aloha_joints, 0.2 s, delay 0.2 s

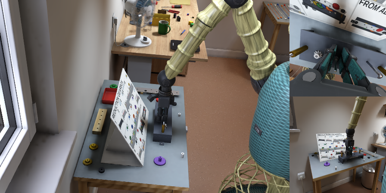R joints 152 -2 -6 128 11 -25 0, 576 -261 71, -1 0 -100, -27 -96 0, 19. Torso joints 453. Camera 1021 1069 1123, -21 -81 -55, -98 21 7
[2.650, -0.034, -0.112, 2.226, 0.200, -0.442, 0.005, 0.17, 0.453]

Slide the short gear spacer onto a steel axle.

[2.692, -0.042, -0.117, 2.222, 0.195, -0.489, 0.009, 0.17, 0.454]
